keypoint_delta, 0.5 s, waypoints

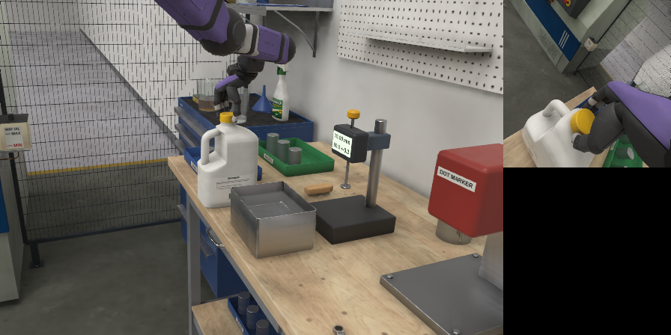R -63 324 1299, 0 100 0, -70 0 71, 45, tips 15 13 122, 21 74 123, 4 71 123, -12 71 120, -28 82 106. Base. Camera 593, 1 35 94, 100 -3 0

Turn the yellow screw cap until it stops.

R500500500486500514515500485t504545483i499473493m501485495r500494500l500484502 B500500500
